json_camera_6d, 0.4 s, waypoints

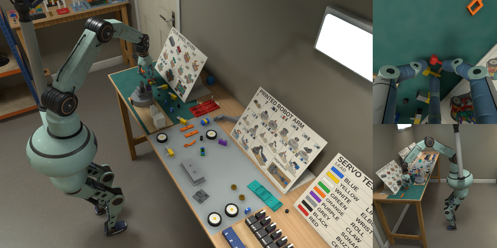R -241 -310 1899, 7 69 72, 88 -39 28, 27, tips 0 -22 147, 19 11 146, -19 10 146. Base. Camera 2008, -1 -71 -70
{"arm": {"position": [-0.241, -0.310, 1.899], "rotation": [-0.475, -0.611, 0.634, 0.877, -0.389, 0.282], "gripper": 0.027, "thumb": [0.000, -0.022, 0.147], "index": [0.019, 0.011, 0.146], "middle": [-0.019, 0.010, 0.146]}, "base": [0.000, 0.000, 0.000]}

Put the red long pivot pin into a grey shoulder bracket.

{"arm": {"position": [-0.240, -0.300, 1.908], "rotation": [-0.458, -0.619, 0.639, 0.886, -0.373, 0.274], "gripper": 0.014, "thumb": [0.000, -0.018, 0.145], "index": [0.014, 0.008, 0.144], "middle": [-0.014, 0.008, 0.144]}, "base": [0.001, 0.000, 0.000]}
